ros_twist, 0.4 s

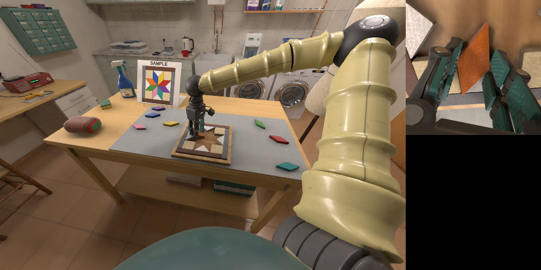R 638 -206 918, 1 1 -100, -57 82 0, 36. Base. Head -22 41. Camera 128 -32 1361, 70 -28 -66, -38 -93 0

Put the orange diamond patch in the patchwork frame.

twist: {linear: {x: 0.000, y: 0.000, z: 0.000}, angular: {x: 0.00, y: 0.00, z: 0.00}}
gripper: {position: 0.051}
cmd_vel: {linear: {x: 0.000, y: 0.000}, angular: {z: 0.000}}
head: {pan: 0.00, tilt: 0.00}
